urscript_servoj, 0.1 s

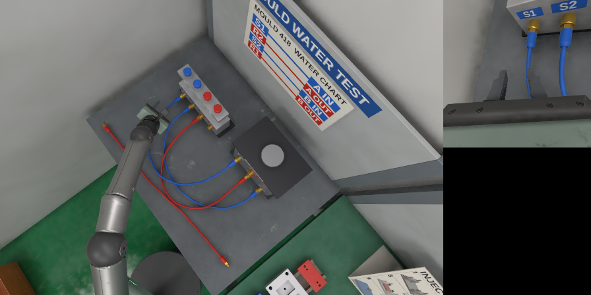R joints -34 56 -7 63 -4 15 48, 767 402 82, 67 29 -68, -5 -91 -42, 32. Torso joints 445. Camera 578 -2 1137, 17 10 -98, 55 -84 1
servoj([-0.5937, 0.9800, -0.1251, 1.0998, -0.0653, 0.2571, 0.8390])
rq_move(180)
set_torso([0.445])

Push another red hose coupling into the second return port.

servoj([-0.5538, 0.9520, -0.0174, 1.1347, -0.1119, 0.2686, 0.6964])
